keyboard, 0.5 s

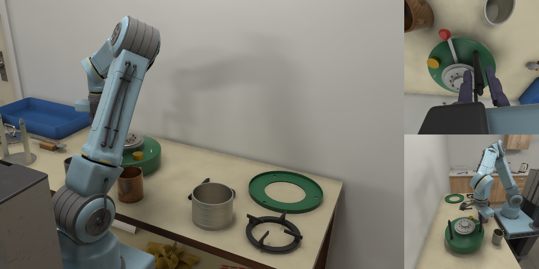R -319 498 1164, -1 100 -5, -99 0 15, 23. Camera 668, 0 41 91, 100 -1 0

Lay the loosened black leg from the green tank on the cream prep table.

> a3 r3 s7 k14 e47 j9
